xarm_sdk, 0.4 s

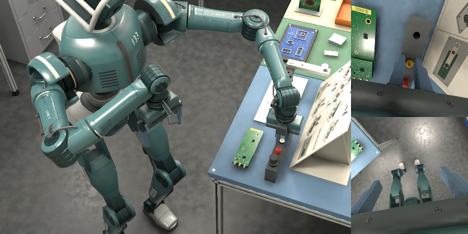R 408 -85 1193, 0 0 -100, 0 -100 0, 110. L 542 302 931, 0 0 -100, 91 42 0, 17. Base. Camera 1255 -684 2427, -52 40 -75, 67 74 -6
right.set_servo_cartesian([407.9, -85.0, 1192.9, -180.0, 0.0, -0.1])
right.set_gripper_position(850)
left.set_servo_cartesian([541.8, 302.3, 931.0, -179.7, -0.1, 114.9])
left.set_gripper_position(134)
base.move(0.0, 0.0, 0.0)

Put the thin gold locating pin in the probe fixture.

right.set_servo_cartesian([407.8, -85.0, 1193.0, -180.0, 0.0, 0.0])
left.set_servo_cartesian([541.9, 302.7, 937.9, -179.8, 0.0, 114.9])
left.set_gripper_position(59)
base.move(-0.1, 0.1, 0.0)
